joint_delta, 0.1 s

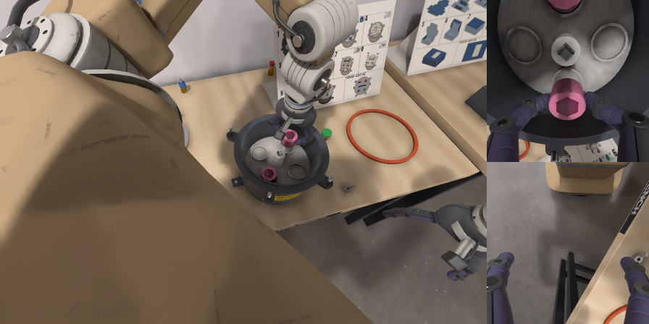R joints 93 5 -96 82 -84 3 77, 398 -93 128, 0 0 -100, 0 100 0, 126, tips 0 -74 146, 0 74 147. L joints 109 33 -122 121 -67 -6 109, 359 268 123, 13 7 -99, -42 91 0, 36, tips 0 26 146, 0 -26 146. Torso joints 515. Base. Head 55 60. Camera 60 56 587, 28 41 -87, 82 -57 0

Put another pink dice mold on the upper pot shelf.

L471500492489513470489485t500487496i500519494 B500500500
